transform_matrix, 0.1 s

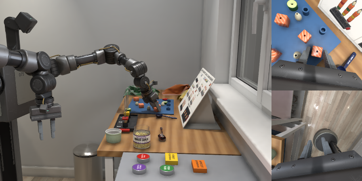R 400 -268 102, 0 0 -100, -71 -71 0, 32. L 654 491 30, 35 40 -85, 75 -66 0, 44. Base. Camera 1056 -1172 511, -30 93 -21, 95 31 0
right matrix: 0.707 -0.708 -0.001 0.400 -0.708 -0.707 0.000 -0.268 0.000 0.001 -1.000 0.102; gripper: 0.032
left matrix: 0.559 0.753 0.347 0.654 0.639 -0.658 0.398 0.491 0.529 -0.001 -0.849 0.030; gripper: 0.044
base: 0.000 0.000 0.000

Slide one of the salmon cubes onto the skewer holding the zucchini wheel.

right matrix: 0.707 -0.708 -0.001 0.400 -0.708 -0.707 -0.001 -0.268 0.000 0.001 -1.000 0.102
left matrix: 0.562 0.748 0.352 0.654 0.632 -0.663 0.401 0.491 0.534 -0.003 -0.846 0.030; gripper: 0.028
